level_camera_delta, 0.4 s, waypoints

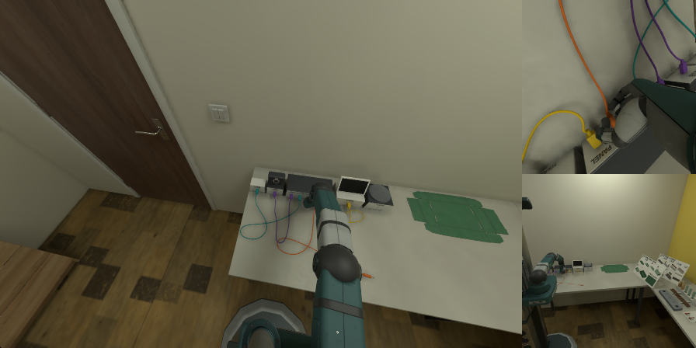R 295 851 422, 65 71 27, -75 65 8, 10, tips 18 29 107, 18 65 108, 7 43 75. Base. Head 100 54. Camera 877, 0 81 59, 100 0 0

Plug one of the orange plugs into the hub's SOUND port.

R500500495500500500501t500500500i500500500m500500500 B499500500
